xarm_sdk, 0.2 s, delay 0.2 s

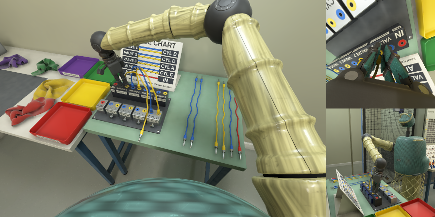R 761 233 937, 10 -15 -98, 86 51 1, 12. Camera 128 1 1455, 65 1 -76, 2 -100 0
arm.set_servo_cartesian([760.9, 232.7, 936.7, 179.6, 10.2, 120.9])
arm.set_gripper_position(94)

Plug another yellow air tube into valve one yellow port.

arm.set_servo_cartesian([760.1, 232.8, 923.8, 179.7, 10.1, 120.9])
arm.set_gripper_position(0)
